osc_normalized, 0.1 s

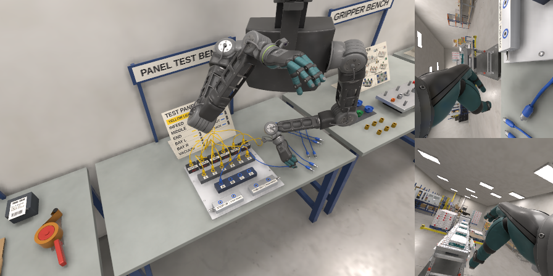R 439 58 738, 47 60 -65, 63 28 72, 96, tips 15 -12 123, 21 106 124, 4 106 125, -13 107 122. L 142 118 95, -8 72 -69, -99 -10 0, 15, tips 15 -26 124, 15 -68 125, 6 -44 74, -10 -40 66. Base. Camera 1067 -33 1109, -70 -24 -68, -25 97 -9

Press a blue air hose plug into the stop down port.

[0.000, 0.000, 0.000, 0.000, 0.000, 0.000, -1.00, 0.000, 0.000, 0.000, 0.000, 0.000, 0.000, 0.000, 0.000, 0.000, 0.000, 0.000, 0.000, -0.082, -0.013, -0.069, 0.055, 0.007, 0.063, 0.70, 0.000, 0.000, 0.000, 0.000, 0.000, 0.000, 0.000, 0.000, 0.000, 0.000, 0.000, 0.000, 0.000, 0.000, 0.000]
